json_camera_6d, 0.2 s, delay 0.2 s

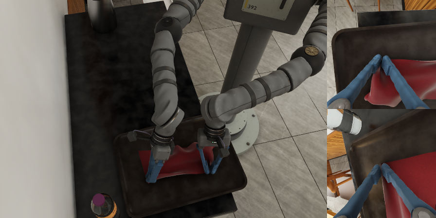R -42 232 952, -22 85 48, -17 -52 84, 2. L 160 207 971, 0 84 55, -100 0 1, 2. Camera 1865, 0 -53 -85
{"right": {"position": [-0.042, 0.232, 0.952], "rotation": [-0.960, -0.101, -0.261, -0.172, -0.523, 0.835], "gripper": 0.002}, "left": {"position": [0.160, 0.207, 0.971], "rotation": [-0.006, 0.547, -0.837, -1.000, -0.003, 0.005], "gripper": 0.002}}

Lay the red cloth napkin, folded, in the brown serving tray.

{"right": {"position": [-0.042, 0.238, 0.954], "rotation": [-0.959, -0.106, -0.264, -0.173, -0.520, 0.837], "gripper": 0.000}, "left": {"position": [0.162, 0.214, 0.973], "rotation": [-0.005, 0.543, -0.839, -1.000, -0.003, 0.004], "gripper": 0.003}}
